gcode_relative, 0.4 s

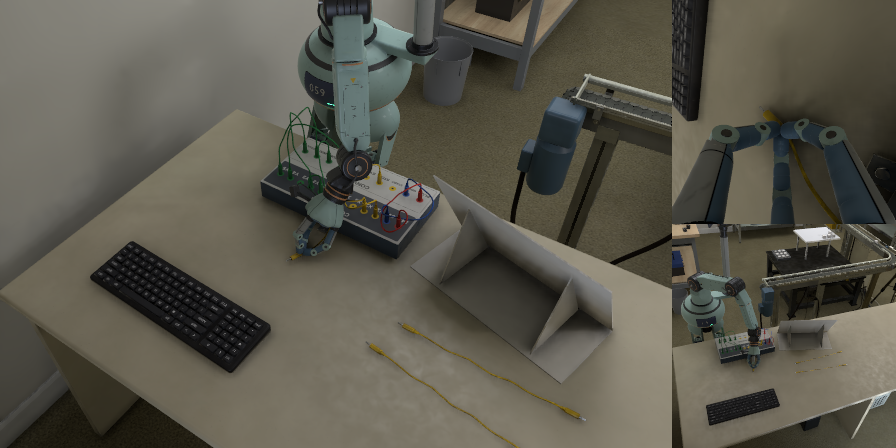R 532 242 11, 56 -19 -81, -76 26 -59, 2, tips 0 -13 143, 7 1 141, -7 0 141. Base. Camera 1338 881 1147, -58 -39 -71, -56 83 0

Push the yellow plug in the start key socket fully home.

G91 G1 X-13.4 Y5.4 Z48.8 A4.6 B0.5 C-8.9 S4.8
M100 (base) 0.4 0.1 0.0
